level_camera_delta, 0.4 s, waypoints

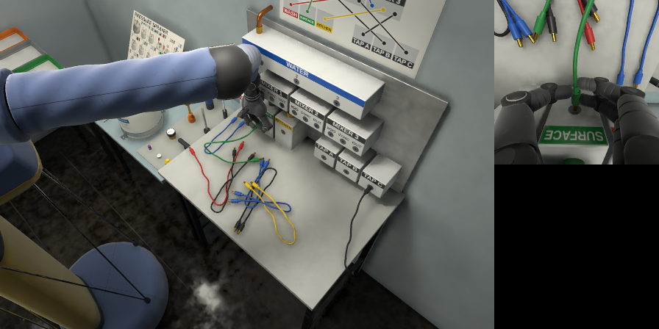R -22 1082 1004, 7 100 7, -70 0 71, 7, tips 0 -17 159, 15 9 161, -15 15 161. Base. Camera 1961, -5 80 60, 100 6 0

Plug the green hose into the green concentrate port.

R502499499500500500493t500507496i500493496m500493496 B500500500
